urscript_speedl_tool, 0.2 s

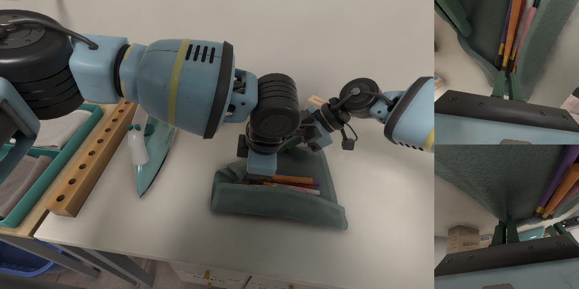R 169 427 369, -65 76 3, -15 -10 -98, 5. L 85 398 271, 2 99 14, -15 14 -98, 10. Base. Head 9 49. Camera 1280, 0 75 66, 100 0 0

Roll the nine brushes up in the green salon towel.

speedl(in_tool([0.000, 0.000, 0.000, 0.00, 0.00, 0.00]), a=5) # right
rq_move(247) # right
speedl(in_tool([-0.086, -0.078, 0.035, -0.01, 0.02, 0.00]), a=5) # left
rq_move(239) # left
set_base([0.000, 0.000, 0.00])
set_head([0.00, 0.00])
